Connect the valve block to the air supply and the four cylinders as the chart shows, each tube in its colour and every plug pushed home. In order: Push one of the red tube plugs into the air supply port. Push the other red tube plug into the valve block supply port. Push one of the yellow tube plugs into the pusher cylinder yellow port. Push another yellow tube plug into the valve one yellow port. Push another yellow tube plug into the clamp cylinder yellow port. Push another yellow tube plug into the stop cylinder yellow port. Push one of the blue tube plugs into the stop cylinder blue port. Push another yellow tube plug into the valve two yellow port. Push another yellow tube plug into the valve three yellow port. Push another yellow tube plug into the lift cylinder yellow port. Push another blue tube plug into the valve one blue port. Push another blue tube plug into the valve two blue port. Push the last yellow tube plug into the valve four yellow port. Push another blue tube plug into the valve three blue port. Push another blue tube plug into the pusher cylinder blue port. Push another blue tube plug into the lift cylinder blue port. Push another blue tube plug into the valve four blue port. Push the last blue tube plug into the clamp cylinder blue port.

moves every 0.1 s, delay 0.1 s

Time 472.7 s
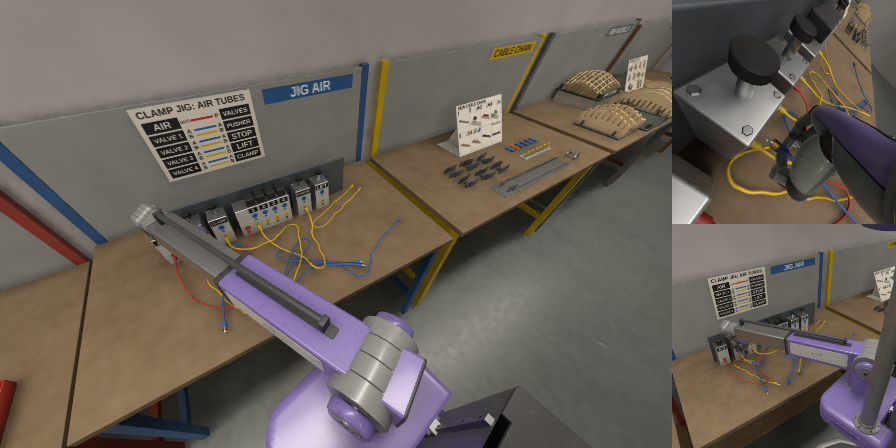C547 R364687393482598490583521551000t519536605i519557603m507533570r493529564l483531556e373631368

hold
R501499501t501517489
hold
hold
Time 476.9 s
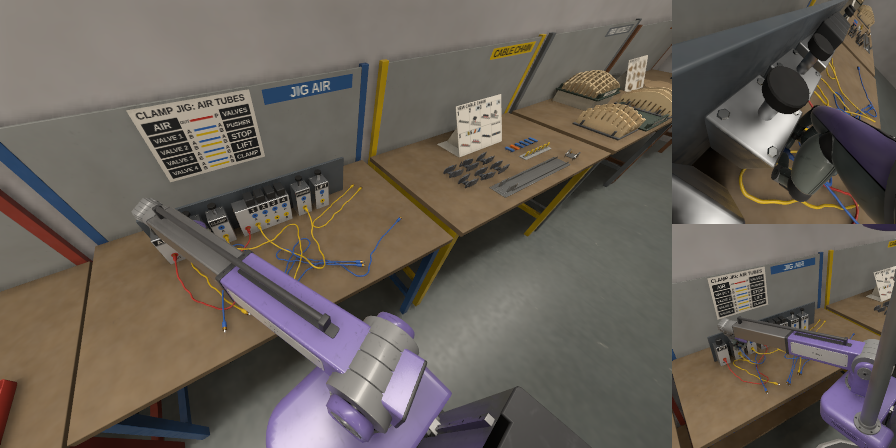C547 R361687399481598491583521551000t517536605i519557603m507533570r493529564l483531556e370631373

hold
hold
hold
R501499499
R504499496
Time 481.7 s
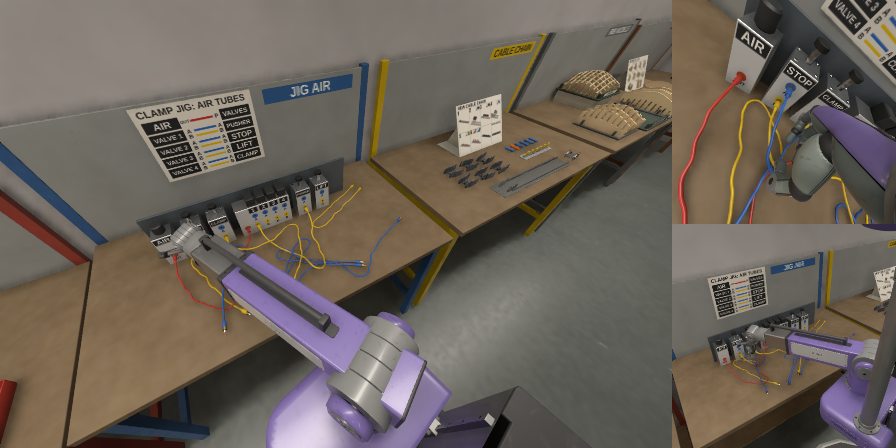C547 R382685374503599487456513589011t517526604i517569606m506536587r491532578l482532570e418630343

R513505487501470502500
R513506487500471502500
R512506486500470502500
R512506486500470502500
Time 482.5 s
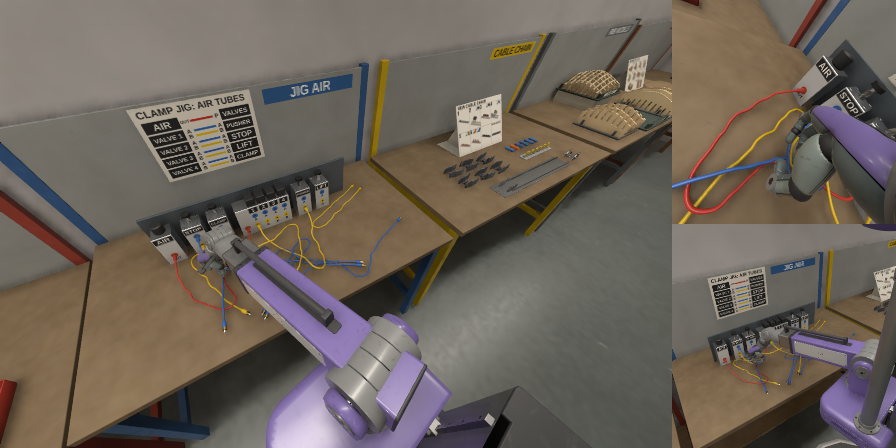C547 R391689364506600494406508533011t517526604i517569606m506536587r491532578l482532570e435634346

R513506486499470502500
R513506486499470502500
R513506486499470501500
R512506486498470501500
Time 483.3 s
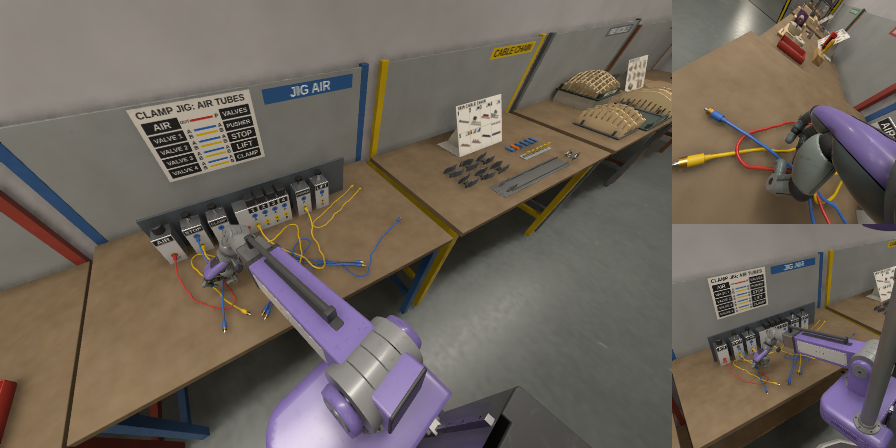C547 R399694354505600497410504457011t517526604i517569606m506536587r491532578l482532570e438640353

R512506486498470500500
R512506485498470500500
R512505485497470500500
R512505487498473500500
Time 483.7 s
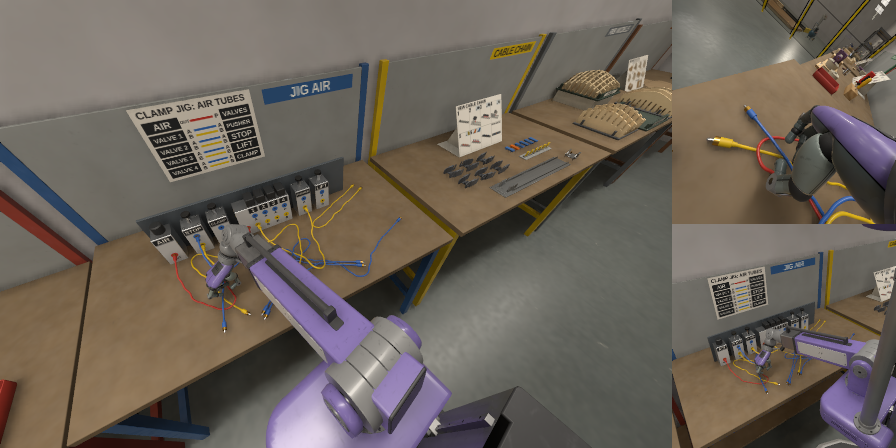C547 R403697348505600498432502427011t517526604i517569606m506536587r491532578l482532570e434642355

R511504489498476499500
R509503491498481499500
R507502493498486499500
R504501495499492499500
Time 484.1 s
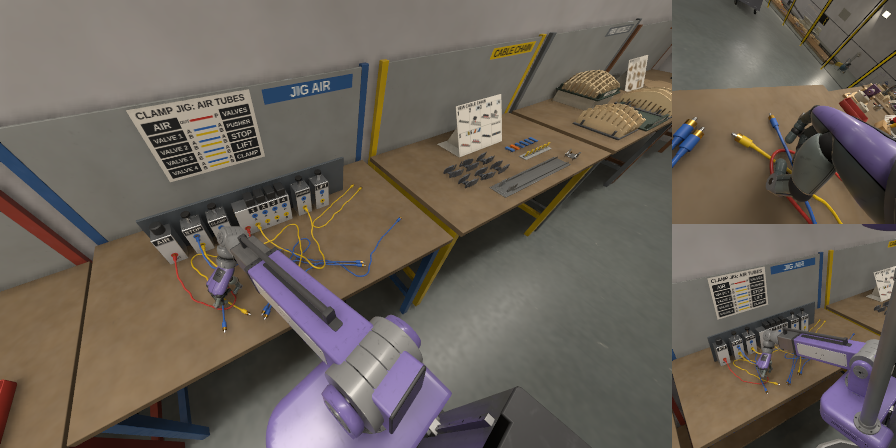C547 R407698344506600497456500410011t517526604i517569606m506536587r491532578l482532570e431644355

hold
hold
R501499501500500500500
hold
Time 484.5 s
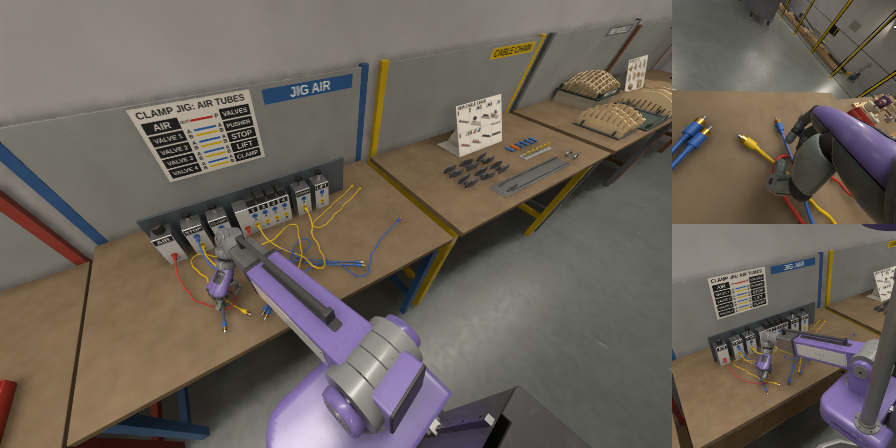C547 R407699344506600497461500408011t517526604i517569606m506536587r491532578l482532570e430644355

R503501499
R507507496499500500500
R513512492498501501500
R517517490
R518519489498501501500
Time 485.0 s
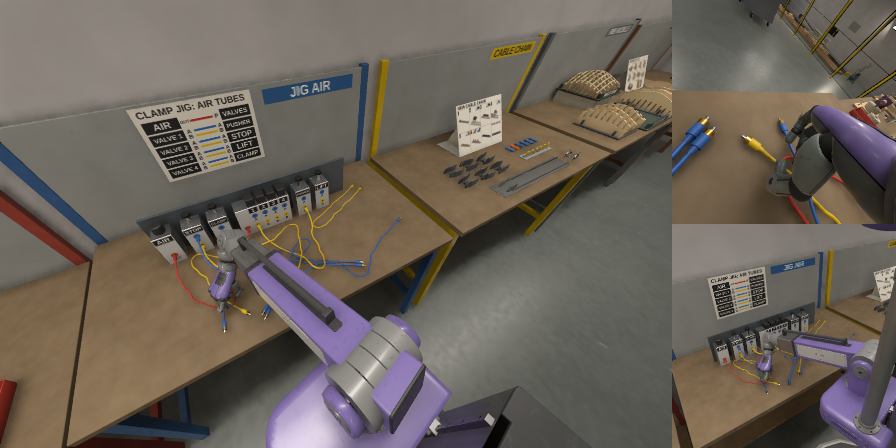C547 R410702342506600496460498408011t517526604i517569606m506536587r491532578l482532570e434648354

R514519492
R509517495499501501500
R505514497
R503510498
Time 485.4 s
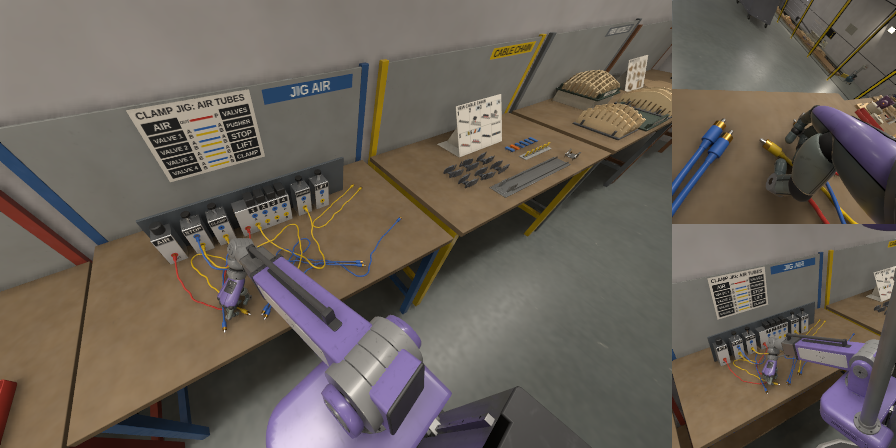C547 R415709339505600494459496409011t517526604i517569606m506536587r491532578l482532570e438654352

R501505500
R501502500
hold
hold
hold
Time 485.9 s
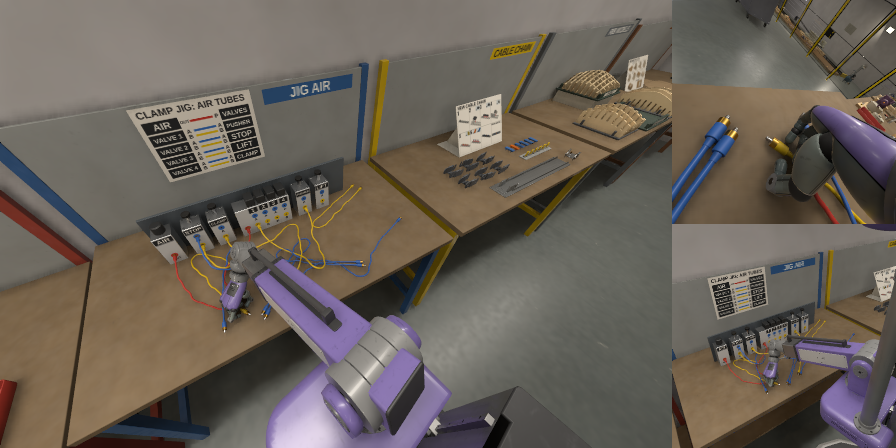C547 R415711339504600494459496409011t517526603i517569605m506536587r491532578l482532570e438655352

R502501500t500502501i500497500
R504502499t500505501i501495500
hold
Ri501495499
Ri500495499
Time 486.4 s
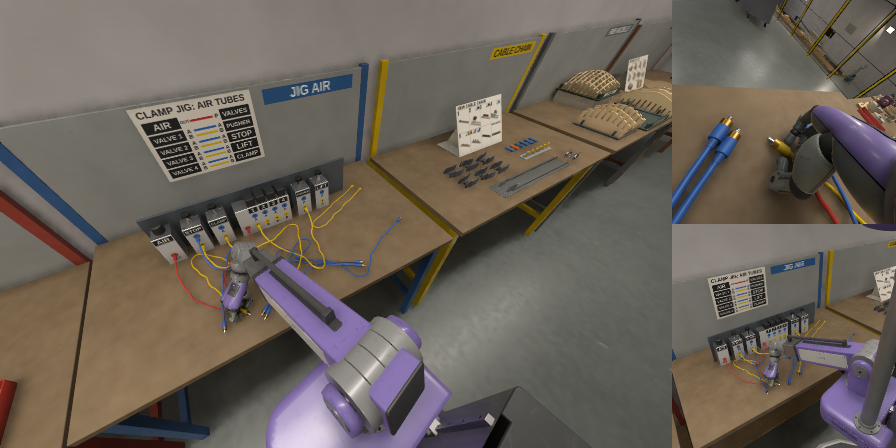C546 R419709342504600494459496409005t516530604i518564605m506536587r491532578l482532570e441652355

Ri500495499
Rt501502500i501495499
Rt501503501i501495499
Rt501504501i501496499
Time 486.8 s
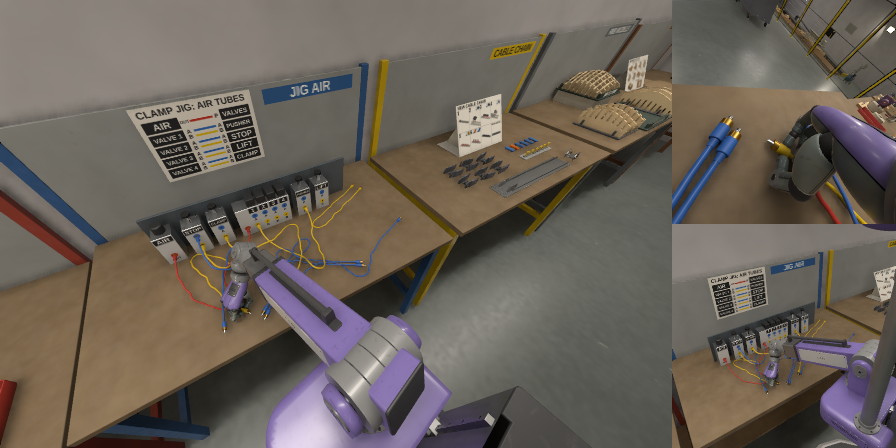C547 R419709342505600494459497409000t517532603i519559604m506536587r491532578l482532570e441652354

Rt501502500r500500499
Rt501508497i501492495m500499497r500499496l501499498
Rt502513493i503486490m500498496l501499496
Rt502514493i503485489m500498496r500499496l502499496
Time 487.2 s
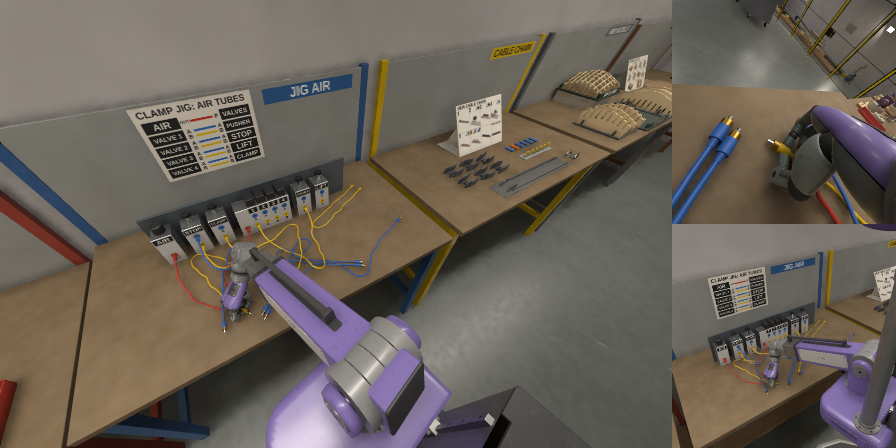C547 R419709342505600494459497409000t517535603i519558604m506536585r492531576l482532568e441652354

R501497499t502515492i504483488m500498496r500499496l502499496
R501490499m500498496r500499496l502500496
R501483502500503499500m500499496r500499496l501499496
R502476506501508499500m500499496r500499496l501499496
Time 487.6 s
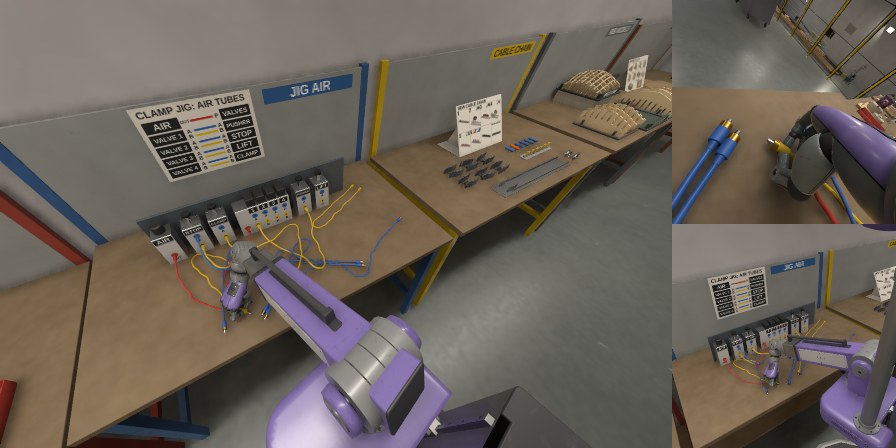C547 R416708338505600494458497409000t518536604i519558604m506533580r492530572l484531563e439653351

R504478511502515498500m500499496r500499496l500499496
R506484515503522497500m500499496r500499496
R507491519503527497500m500499496r500499496
R507494520503529496500m500499496r500499496l500501499
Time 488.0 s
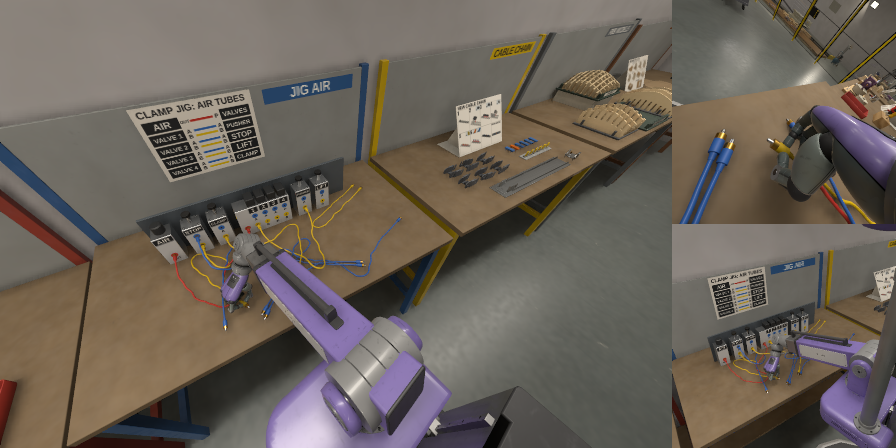C547 R417702344507600496437501422000t518536604i519558604m507532575r492529568l483530559e445646352

R506496520503529496500
R504496521502529495500m500500497r500500497l500501499
R504496523502530496500
R504496525502530495500
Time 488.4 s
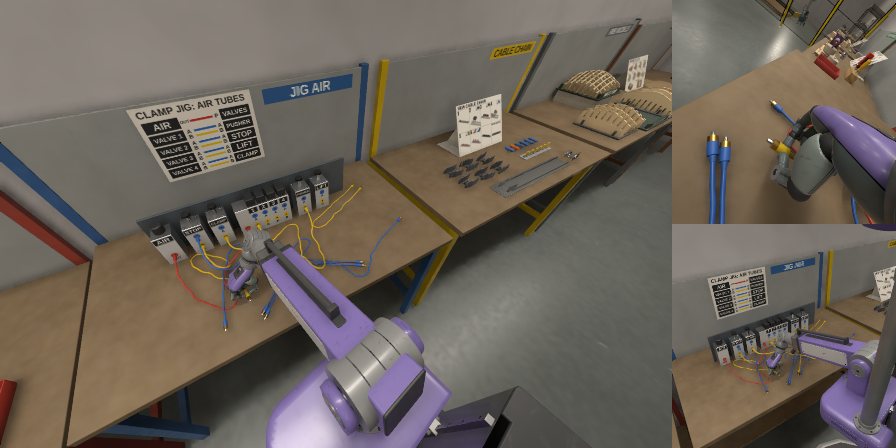C547 R419701351511599494413507452000t518536604i519558604m507532572r492528566l483531557e451644352

R504496525502529495500m500501498r500501497
R504495525501529495500
R504495523500529495500
R505496522500529495500
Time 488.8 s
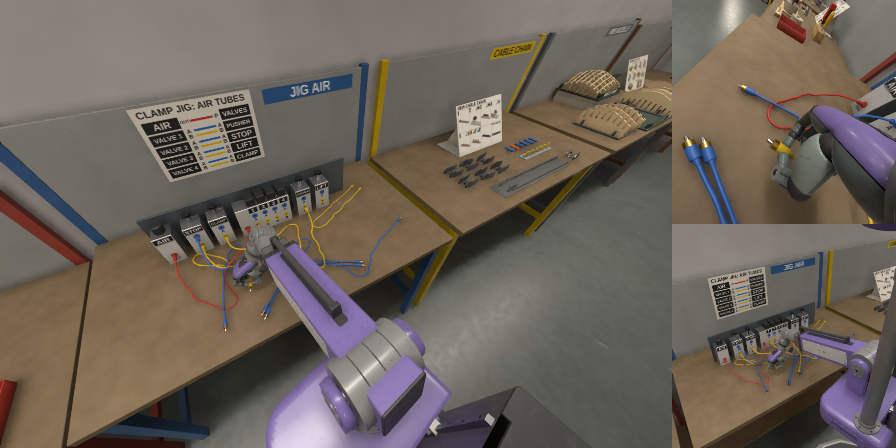C547 R424697364515598490402514488000t518536604i519558604m507533570r492529564l483531557e458639356

R506496521500529495500
R507496520499529496500
R507495520499530496500
R507495519498529496500
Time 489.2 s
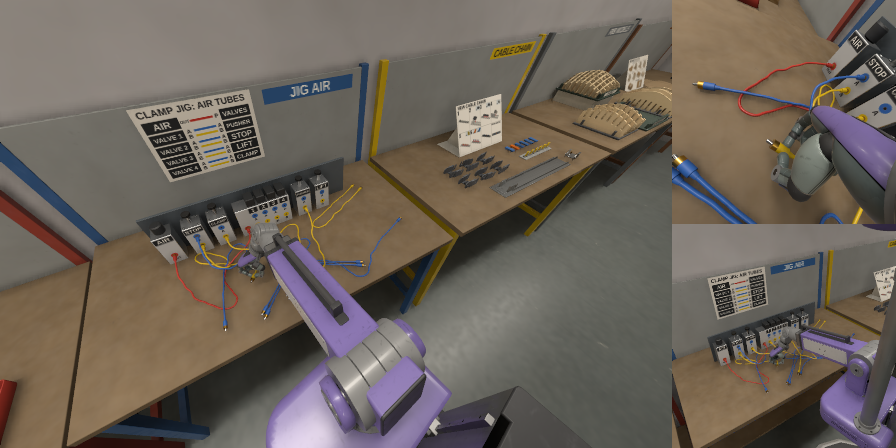C547 R426696371516597482405520525000t517536604i519558604m507533570r492529564l483531557e460637357

R507495519498529495500t502515490
R507496518497529496500
R507496517497530496500
R508496516497529497500
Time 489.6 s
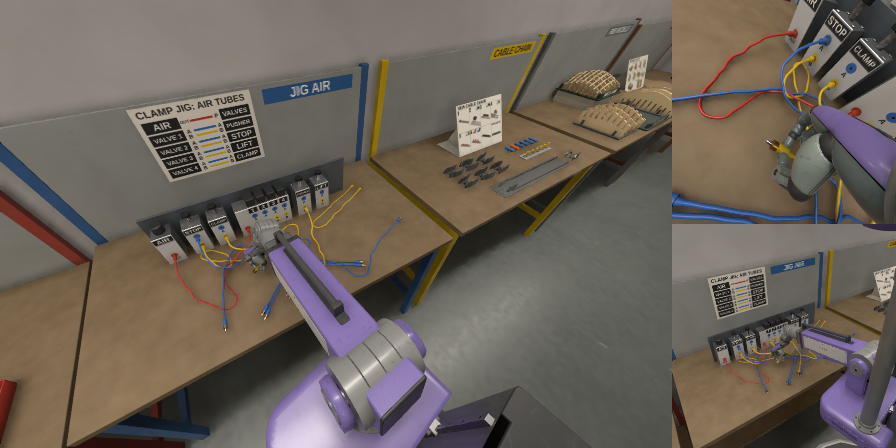C547 R428694378512595473422526557000t517536604i519557604m507533570r492529564l483531557e460635358

R509496515497529497500
R510496515496529497500
R511496514496530498500t502515489i503485489
R511497514496530498500
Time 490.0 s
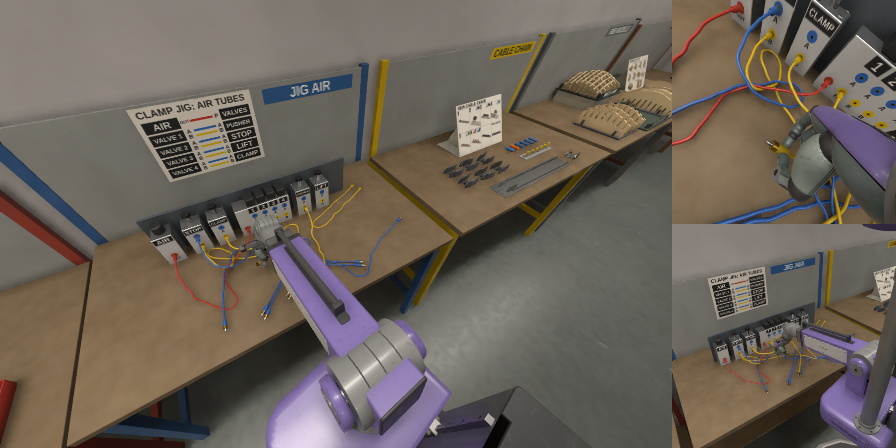C547 R431693383503593465450532580000t517536605i519557604m507533570r492529564l483531557e461634360

R510497514495530499500
R508496515495529499500
R506496517495529500500
R506497518496529500500
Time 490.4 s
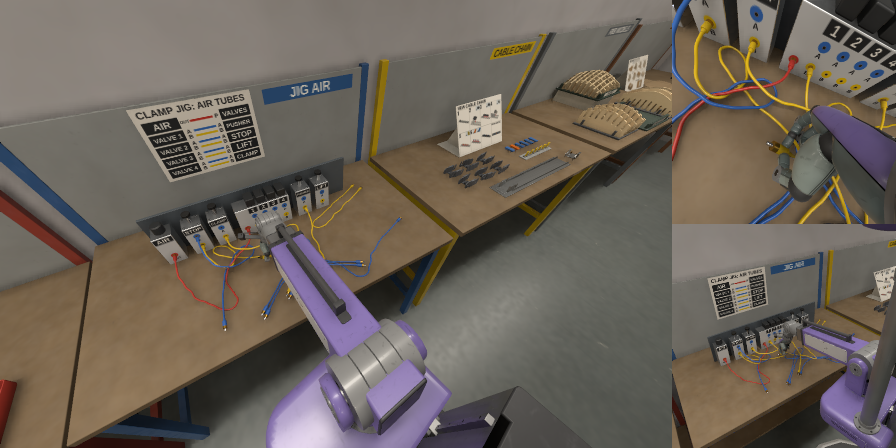C547 R433691389489591460484538591000t516536605i520557604m507533570r492529564l483531557e461632363

R505499518496529500500
R506500518496529500500
R506501518495529501500
R507502519496529502500
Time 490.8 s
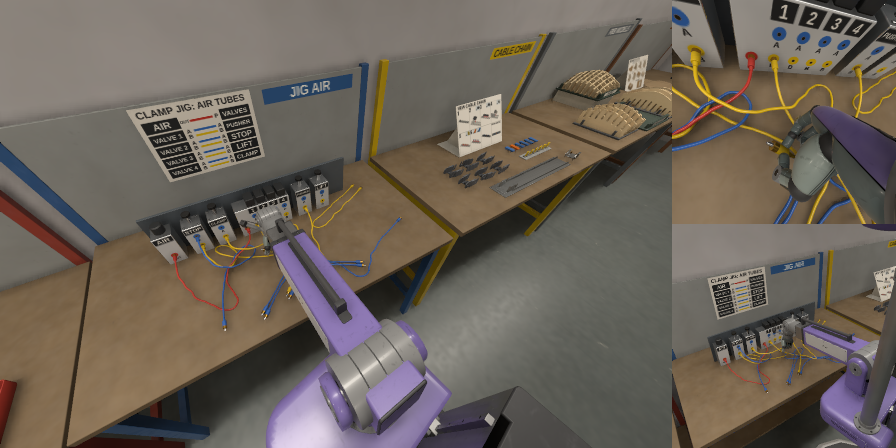C547 R435691395474588462517544588000t516536605i520557604m507533570r492529564l483531557e460632368

R507503518496529502500t503515488i502485490
R507503518497529503500
R507504519497529503500
R506504520497529503500
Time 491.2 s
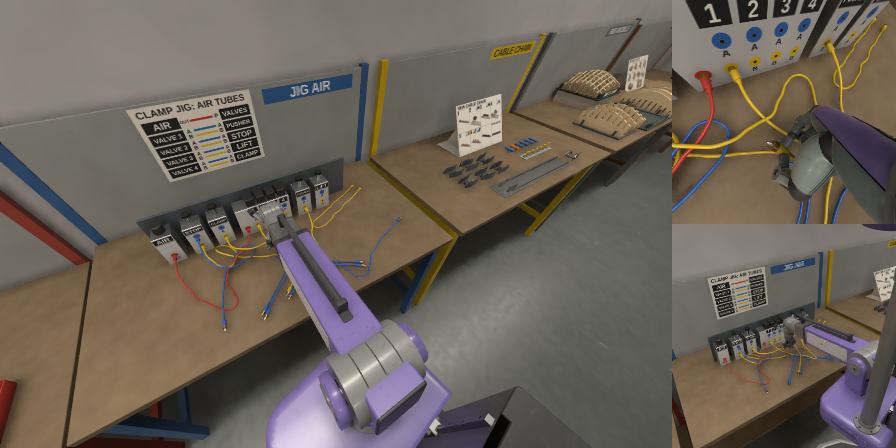C547 R436693403457585471547549574000t516536604i520557604m507533570r492529564l483531557e461634373

R501506526498529503500
R494509534499528502500
R488512538499523501500
R486513536500518501500
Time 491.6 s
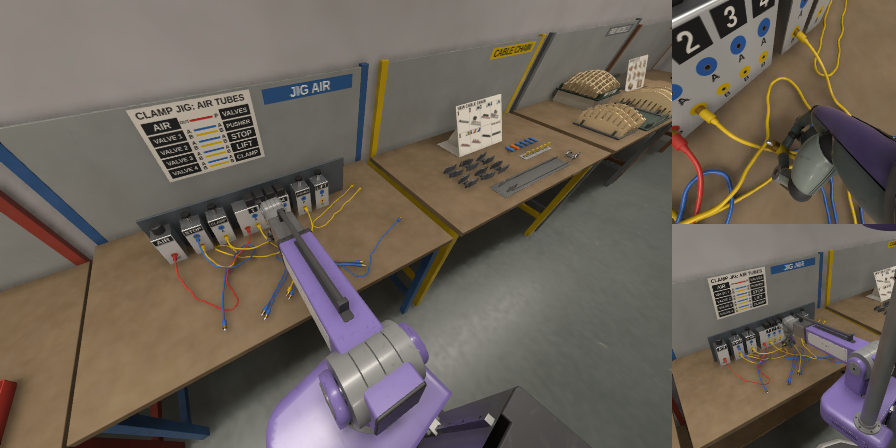C547 R434696415447583486568552552000t516536605i520557604m507533570r492529564l483531557e457637383

R488511529500512500500
R491508521501508500500
R494504513501504500500
hold
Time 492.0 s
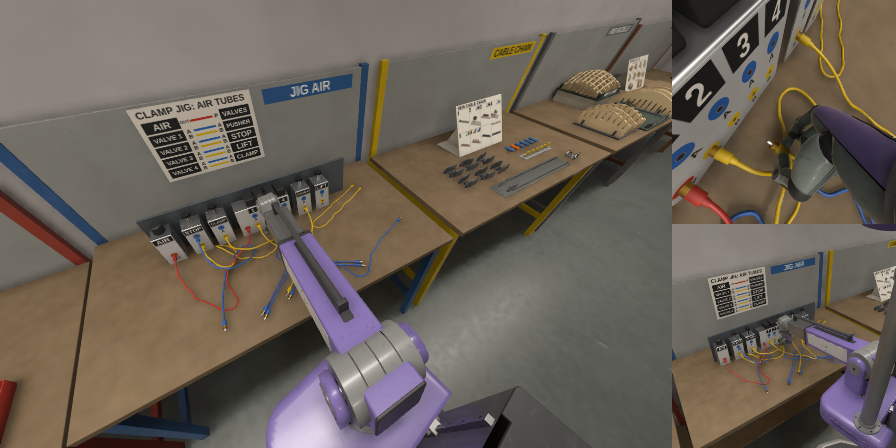C547 R430700424445583492573553543000t517536605i520557604m507533570r492529564l483531557e451640391

R500500501t503515487i502486491
hold
R501500500500501500500
hold
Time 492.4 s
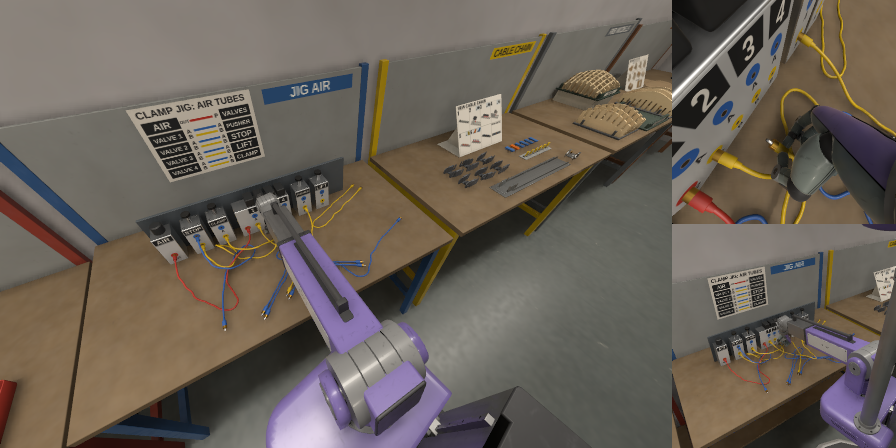C547 R430700425445583493574553543000t518537604i520558604m507533570r492529564l483531557e451640391

hold
hold
hold
hold
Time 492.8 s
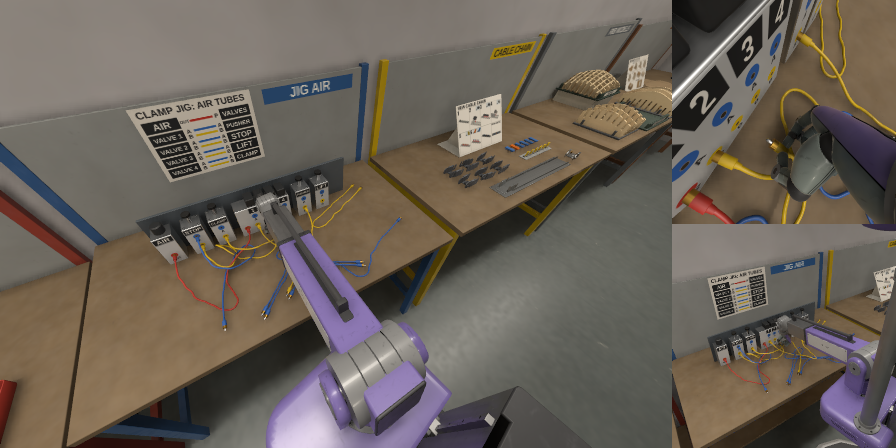C547 R430700425445583493574553542000t518537604i520558604m507533570r492529564l483531557e451640392

hold
hold
hold
hold
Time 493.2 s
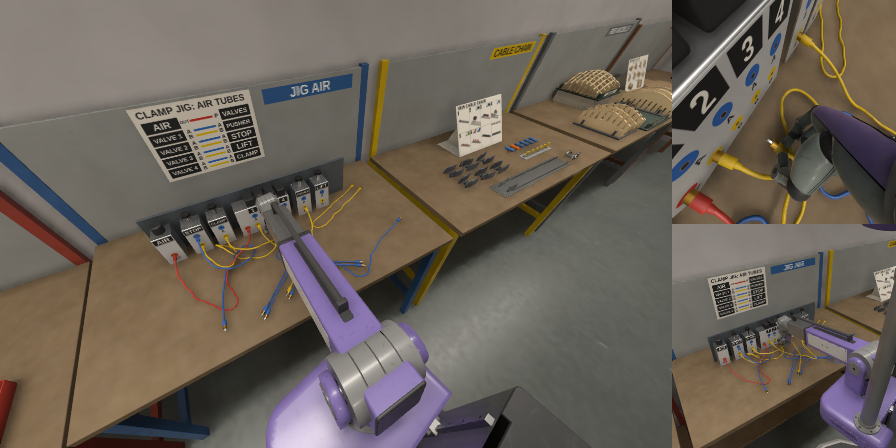C547 R430700425445583493574553542000t518537604i520558604m507533570r492529564l483531557e451640392

hold
hold
hold
hold
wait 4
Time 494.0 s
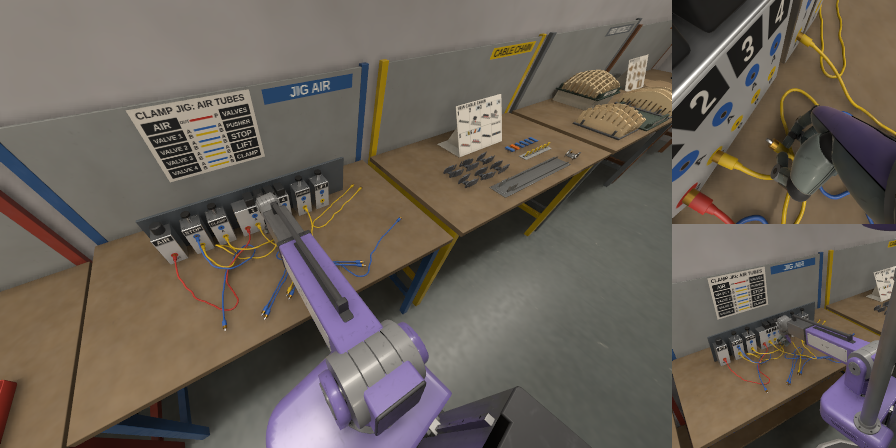C547 R430700425445583493574553542000t518537605i520558604m507533570r492529564l483531557e451640392

Rt501516486i502486492
hold
hold
hold
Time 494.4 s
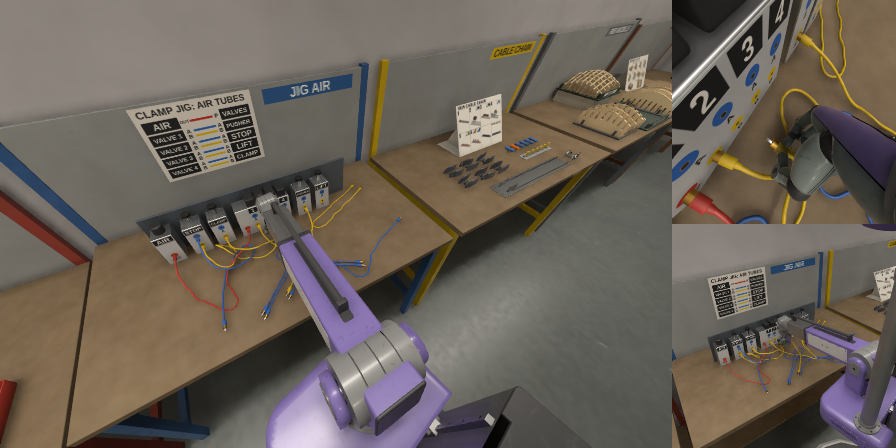C547 R430700425445583493574553542000t518537604i520558605m507533570r492529564l483531557e451640392

hold
hold
hold
hold
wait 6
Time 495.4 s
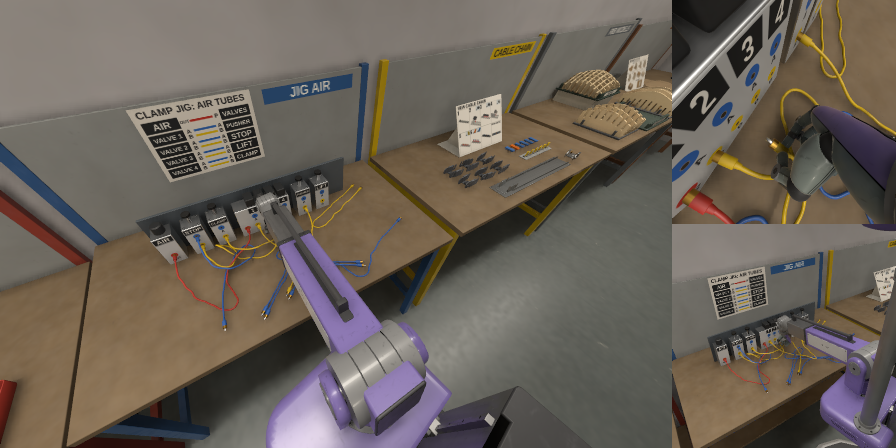C547 R430700425445583493574553542000t518537605i520558605m507533570r492529564l483531557e451640392

R497497506497497499500
R494496512493494497500
R491496518491493495500
R491497518492494495500
R492496515495496497500
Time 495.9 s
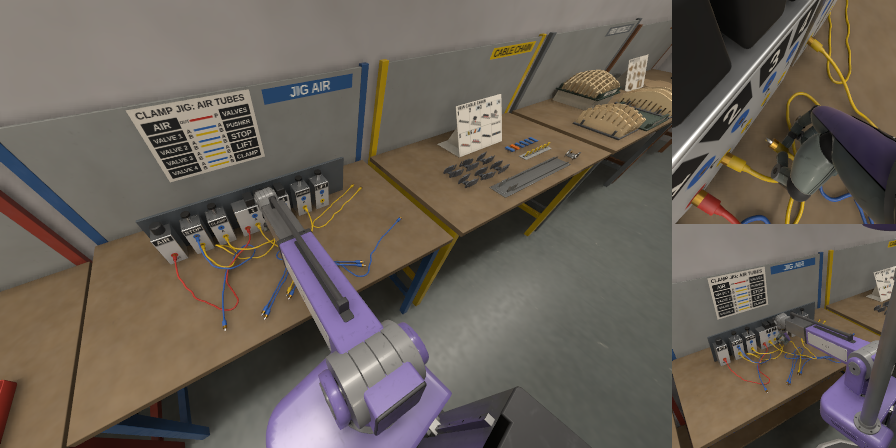C547 R428699429449584483573553543000t518537605i520558605m507533570r492529564l483531557e446638402

R495496510497497498500
R498497505
R499499503499499500500
hold
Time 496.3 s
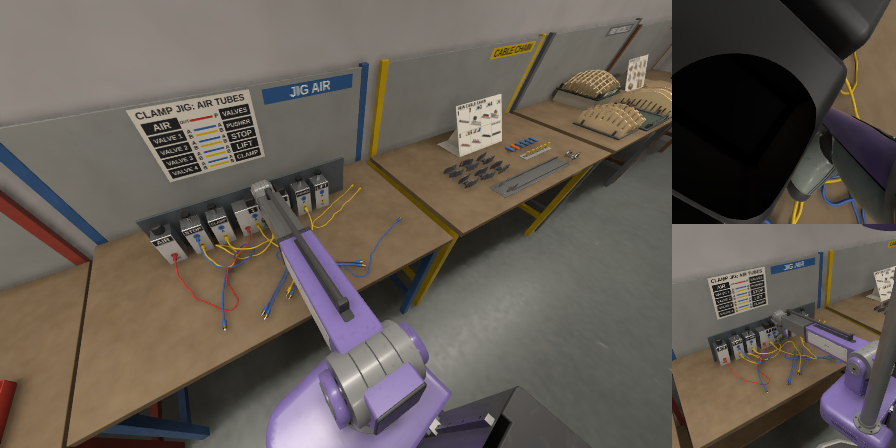C547 R426698432452585477573553543000t518537605i520558605m507533570r492529564l483531557e444638407

hold
hold
hold
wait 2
R500499500
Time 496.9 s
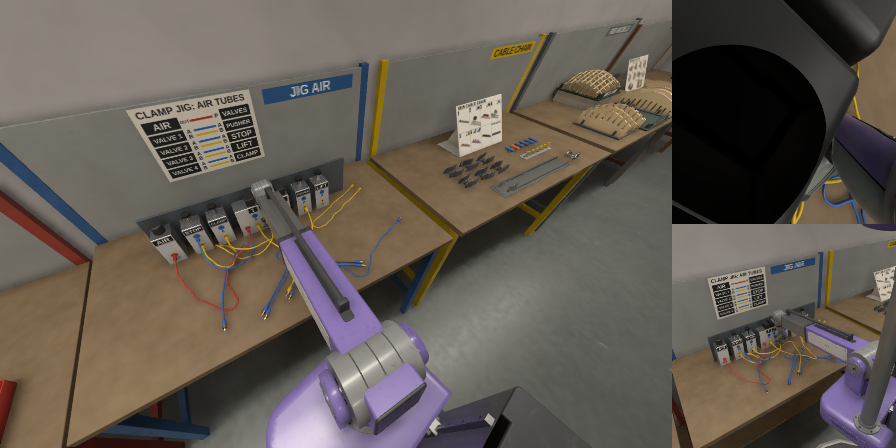C547 R425698433452585477573553543000t518537605i520558605m507533570r492529564l483531557e444638407

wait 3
R501499501
R500499503
R499499504
R499498504
R499499504
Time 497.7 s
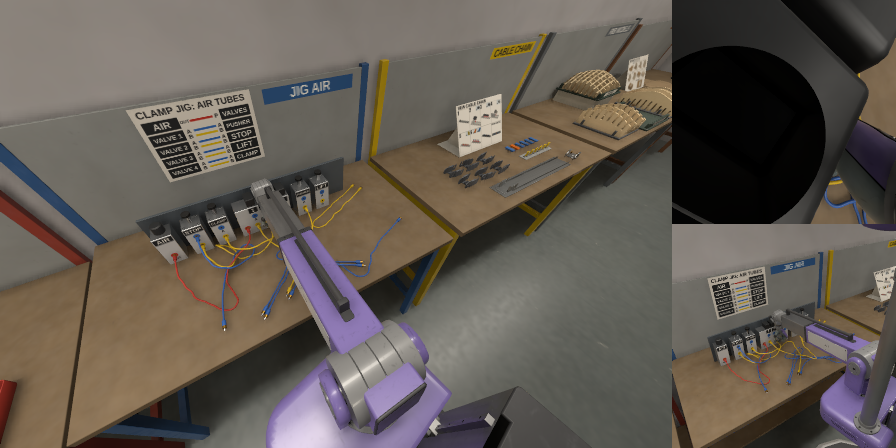C547 R425698434452585477573553543000t518537605i520558605m507533570r492529564l483531557e443638408

R498499504
R498499504
R498499502
hold
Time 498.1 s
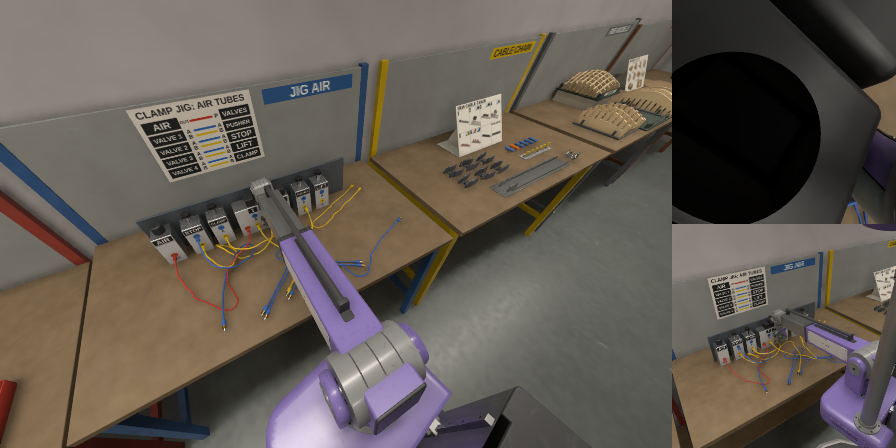C547 R425698435452585477573553543000t517537604i519558605m507533570r492529564l483531557e443638410

hold
hold
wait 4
R499499502
R498499503
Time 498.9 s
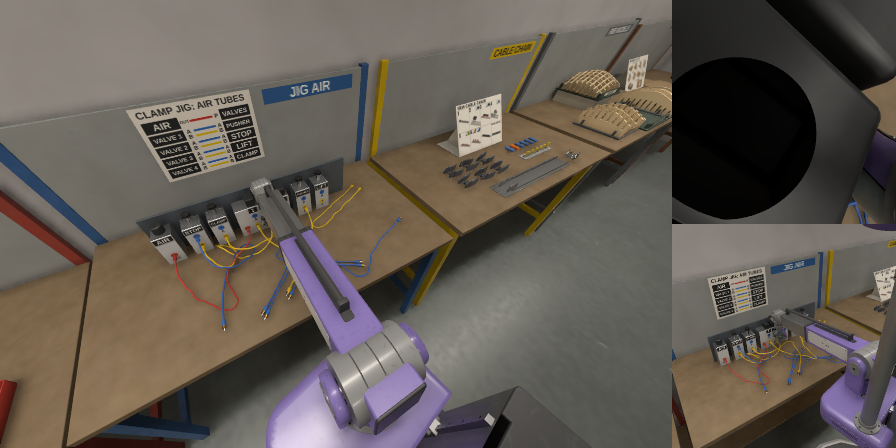C547 R425698435452585477573553543000t517537604i519558605m507533570r492529564l483531557e442638410

R498499503499499499500
R498499503498498498500
R498499503497499498500
R497499503498502499500
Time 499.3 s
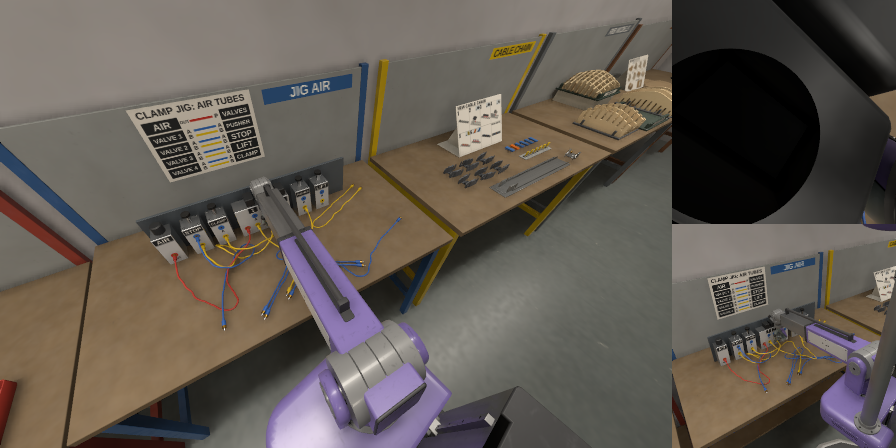C547 R425698435454585475574553542000t517537604i519558605m507533570r492529564l483531557e441638411

R497499502500502500500
R497500502503500502500
R498501503504497503500
R498501504505496503500
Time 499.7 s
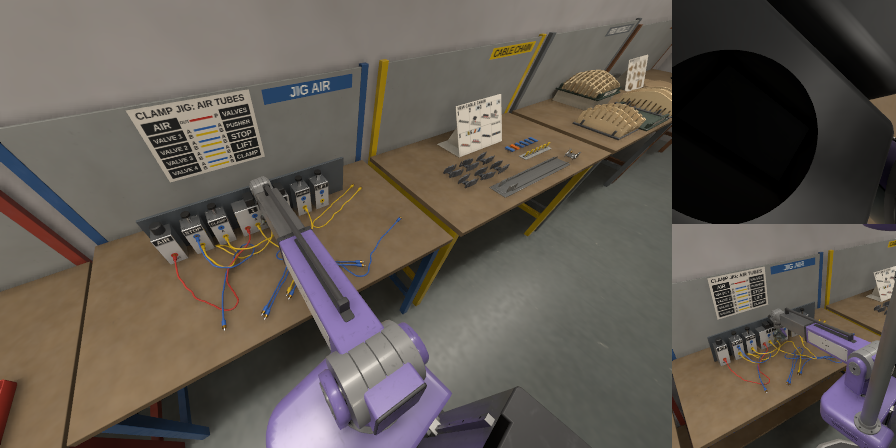C546 R424698436452585477573553542000t517537604i519559605m507533570r492529564l483531557e442638411

R498501503504498502500
R497501502503502501500
R497500502500503500500
R497499503498500499500
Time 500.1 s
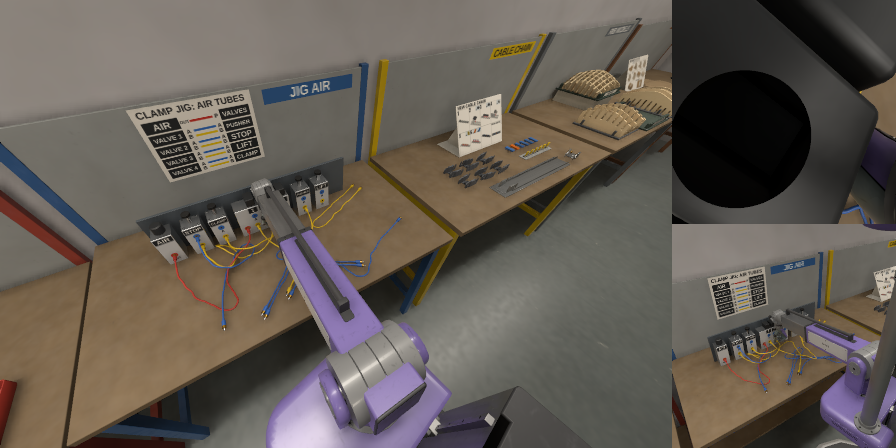C547 R424698436450585480573553543000t517537604i519559605m507533570r492529564l483531557e443638409

R497498504497498498500
hold
hold
hold
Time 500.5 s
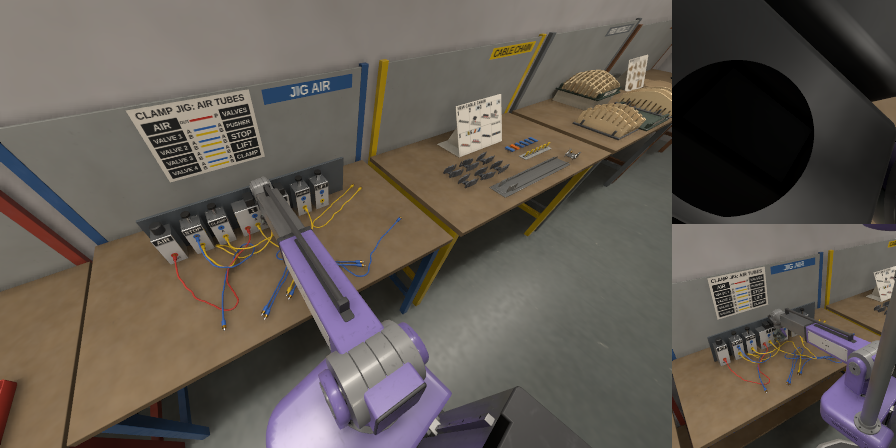C547 R424698436452585477573553543000t517537604i519559605m507533570r492529564l483531557e441638411

R501500498
R502500495
R503500495
R502499496
Rt499516485
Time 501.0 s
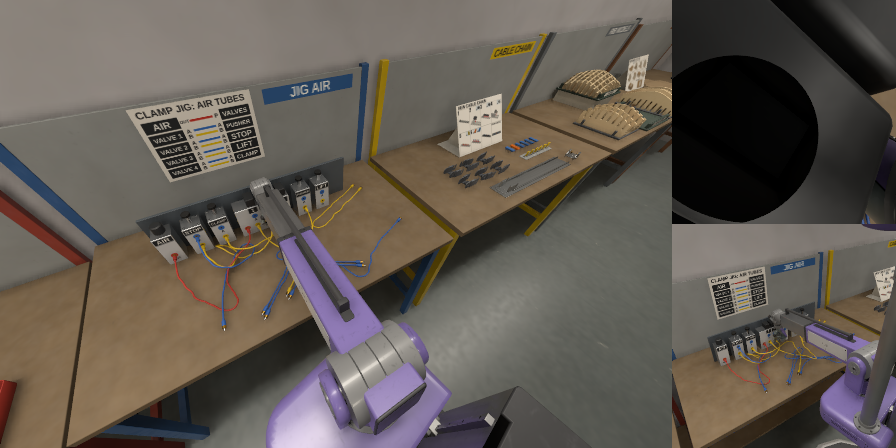C547 R424698435452585477573553543000t519537604i520558605m507533570r492529564l483531557e442638410

hold
hold
R501499499
hold
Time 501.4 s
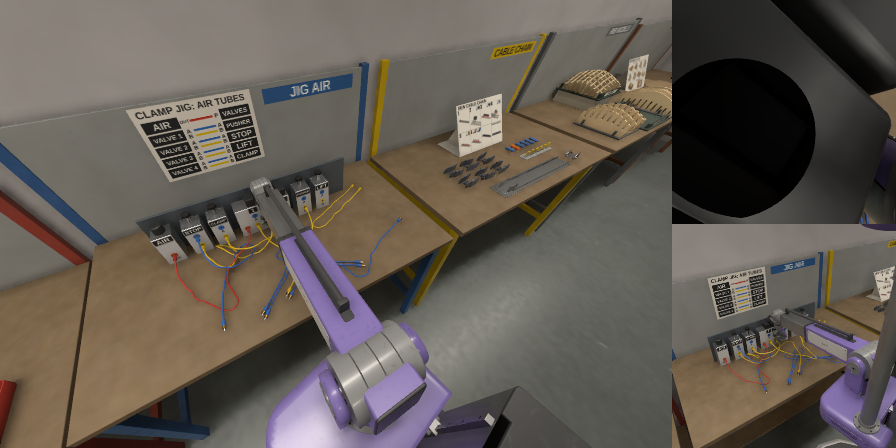C547 R425698435452585477573553543000t519537604i520559605m507533570r492529564l483531557e442637409

hold
hold
R501499499
hold
hold
R501499499
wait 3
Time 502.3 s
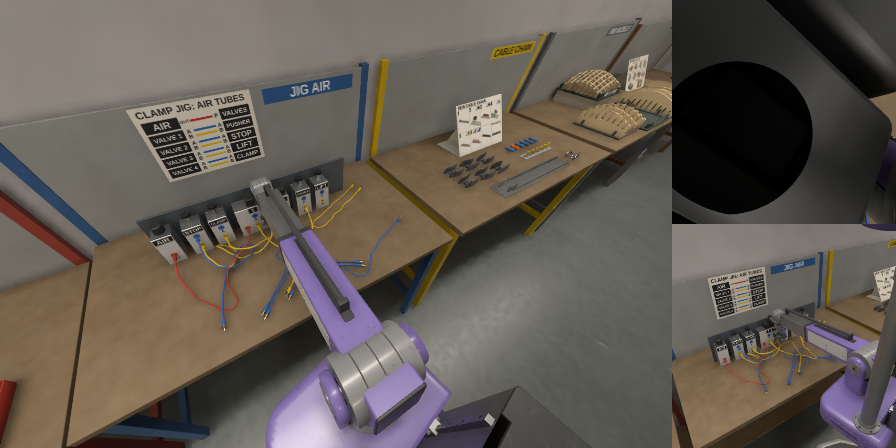C547 R424698436452585477573553543000t518537604i520559605m507533570r492529564l483531557e442638410

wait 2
Rt500509492i501491495r500500499
R501499497t500501499i500499499r500500499
R502499496t500499500i500501500r499500500
Rr499500500
Rt499499500i500501500r500500499
Rt499498500r500500499
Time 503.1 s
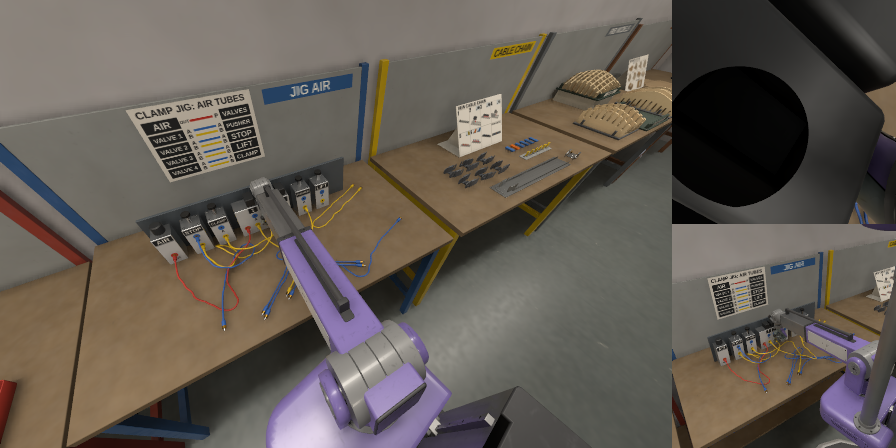C547 R425698435452585477573553543000t519536605i519560605m507533570r492529564l483531557e443637409

Rt499495500i500504501
Rt499492500i499508500m500501508r500501505l500500506
Rt499490499i498508500m500501511r499501506l500500505
Rt499494500m500502511l500501509
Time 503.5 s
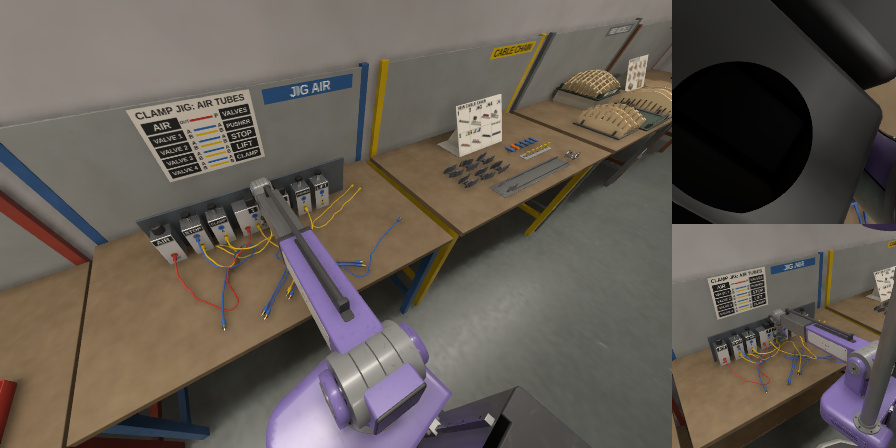C547 R425698435452585477573553543005t518529604i519566606m507533574r492529567l483531559e442638409

Rt500498500m500503508r500500506l500500504
Rt500501500m500502506r500500506l500500503
Rl500500505
Rr499502504l500501506
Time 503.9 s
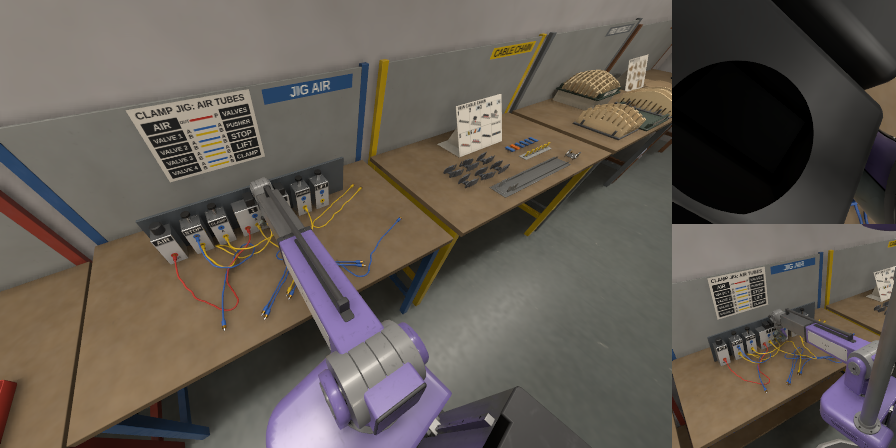C547 R425698435452585477573553543012t517526604i517570606m507536584r492530575l482531565e442638409

R501494500m499501502
R502486498
R506477495500498500500
R514470490501495499500l500501501
